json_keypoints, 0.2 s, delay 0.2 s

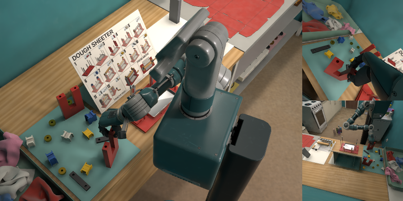R 365 -71 148, 0 0 -100, 99 14 0, 14, tips 16 31 124, 23 59 125, 8 60 125, -10 40 58, -21 40 53. Base. Camera -39 460 1220, 25 -55 -80, -91 -41 0
{"arm": {"points": [364.7, -71.5, 267.5, 348.1, -73.8, 147.5, 381.7, -69.1, 147.6], "thumb": [15.5, 30.5, 124.0], "index": [23.1, 59.4, 124.9], "middle": [8.4, 59.5, 124.9], "ring": [-9.7, 40.2, 58.4], "little": [-21.4, 40.3, 52.9]}, "base": [0.0, 0.0, 0.000]}

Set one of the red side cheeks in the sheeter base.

{"arm": {"points": [365.0, -70.0, 283.2, 355.4, -71.2, 163.2, 375.2, -68.4, 163.2], "thumb": [19.3, 63.5, 109.9], "index": [20.6, 44.1, 119.0], "middle": [5.5, 43.1, 116.8], "ring": [-9.7, 41.7, 56.9], "little": [-21.2, 40.9, 52.0]}, "base": [0.0, -0.2, 0.000]}
